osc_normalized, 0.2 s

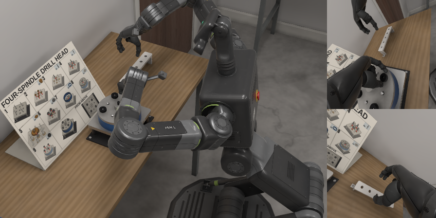R 472 -199 182, 0 1 -100, 97 -25 0, 59, tips 15 10 124, 24 84 125, 6 84 125, -10 40 66, -22 39 60. L 389 32 131, 0 0 -100, -53 85 0, 7, tips -2 -31 125, 32 -61 126, 7 -45 69, -10 -42 62, -22 -40 56. Camera -45 1357 1391, 17 -71 -68, -97 -23 0

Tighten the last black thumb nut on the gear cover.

[0.000, 0.000, 0.000, 0.000, 0.000, 0.000, -0.23, 0.000, 0.000, 0.000, 0.000, 0.000, 0.000, 0.000, 0.000, 0.000, 0.000, 0.000, 0.000, 0.000, 0.000, 0.000, 0.000, 0.000, 0.000, 0.000, 0.000, 0.000, 0.63, 0.075, 0.026, -0.003, -0.073, -0.026, -0.003, 0.000, 0.000, 0.000, 0.000, 0.000, 0.000, 0.000, 0.000, 0.000]
